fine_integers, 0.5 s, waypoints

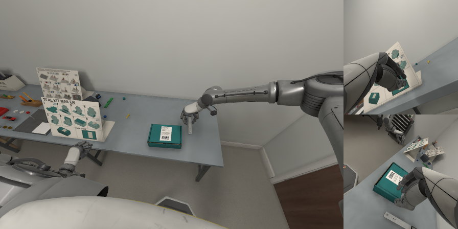R 588 23 215, 1 -7 -100, -17 98 -7, 24, tips 15 31 134, 25 71 136, 6 71 135, -11 72 132. L 328 623 84, 68 19 -71, -68 -19 -71, 1, tips 17 -42 134, 26 -59 136, 6 -59 135, -11 -60 132. Base. Head 14 49. Camera 131 23 792, 64 16 -75, 25 -97 0
58827,2300,21469,-2667,31206,-1045,2433,1524,3054,13444,2521,7110,13555,638,7103,13510,-1117,7154,13162,32843,62271,8410,-19482,14842,-6108,61,1717,-4232,13424,2572,-5902,13568,635,-5924,13529,-1136,-5972,13161,0,0,0,2481,8489

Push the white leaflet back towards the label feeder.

58436,-518,24243,-2677,31236,-1060,3257,1483,2702,13444,2523,7482,13556,641,7476,13512,-1120,7528,13165,30932,60608,12126,-19245,15153,-6257,1088,1656,-3758,13431,2474,-6346,13555,641,-6399,13516,-1138,-6447,13157,3,-4,-4,2486,8489
